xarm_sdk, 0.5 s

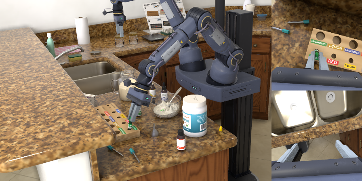R 357 -549 239, 0 0 -100, -17 -99 0, 110. L 669 337 75, 45 7 -89, 16 -99 1, 11. Base. Camera 1156 1597 732, -35 -86 -37, -91 40 -7
right.set_servo_cartesian([357.2, -549.4, 239.4, 179.8, 0.2, -9.8])
right.set_gripper_position(850)
left.set_servo_cartesian([669.2, 336.5, 75.1, 179.6, -27.0, 9.2])
left.set_gripper_position(87)
base.move(0.0, 0.0, 0.0)

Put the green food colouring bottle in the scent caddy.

right.set_servo_cartesian([357.0, -549.3, 239.5, 179.8, 0.2, -9.8])
left.set_servo_cartesian([669.1, 335.8, 72.7, 179.5, -23.2, 9.3])
left.set_gripper_position(0)
base.move(0.0, 0.1, 0.0)
